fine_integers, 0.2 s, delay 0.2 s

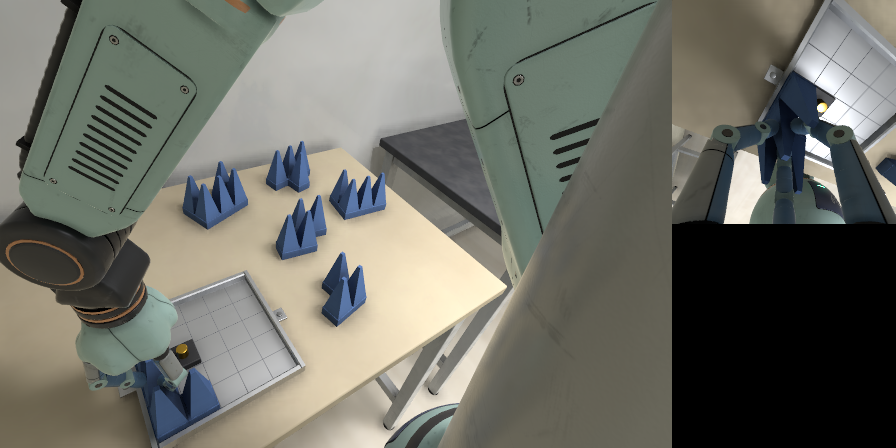R 219 349 76, 1 -3 -100, 21 -98 3, 17, tips 0 -15 145, 15 9 146, -15 9 146. Base. Camera -44 269 538, 66 -37 -65, -38 -92 13
21933,34876,7592,30918,3213,62,1715,0,-1491,14476,1490,904,14589,-1486,903,14583,0,0,0

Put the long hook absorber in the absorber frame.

21850,34891,7159,30928,3226,74,360,0,-1594,14480,1393,910,14594,-1387,908,14582,-12,7,-1
